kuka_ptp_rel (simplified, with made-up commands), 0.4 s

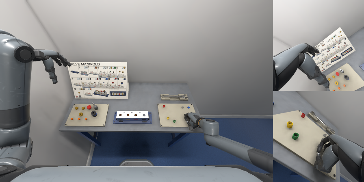R joints -4 71 -52 95 -13 -19 90, 420 -389 2, 0 0 -100, 100 0 0, 4, tips 17 30 107, 25 57 108, 6 44 72, -13 40 64. L joints 16 43 15 132 46 -109 22, 491 355 437, 0 0 -100, -100 0 0, 96, tips 17 13 122, 29 -106 123, 6 -107 125, -18 -107 121. Torso joints 867. Base. Head 0 52. Camera 126 0 752, 62 0 -78, 0 -100 0

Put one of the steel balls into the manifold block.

R: PTP_REL {A1 1.00, A2 2.62, A3 -1.52, A4 1.78, A5 -0.59, A6 -0.24, A7 2.69}
R: GRIP(0.1)
R: SET_thumb({thumb_x -0.1, thumb_y 1.0, thumb_z 0.4})
R: SET_index({index_x -0.2, index_y -2.3, index_z -0.5})
R: SET_middle({middle_x 0.0, middle_y 0.1, middle_z -2.8})
R: SET_ring({ring_x -0.1, ring_y 1.1, ring_z -2.2})
L: PTP_REL {A1 -0.09, A2 -0.04, A3 -0.01, A4 0.03, A5 -0.05, A6 0.06, A7 -0.02}
